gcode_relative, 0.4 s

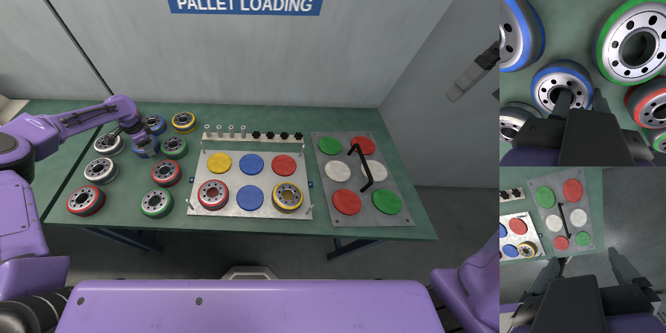R 475 -490 384, 0 0 -100, 0 -100 0, 94. L 600 407 27, 0 0 -100, -77 -64 0, 39. Base. Head 0 57. Camera 120 0 647, 54 0 -84, 0 -100 0

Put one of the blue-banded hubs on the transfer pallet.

T2 G91 G1 X-0.2 Y-0.8 Z36.4 A0.0 B0.0 C0.0 S27.8
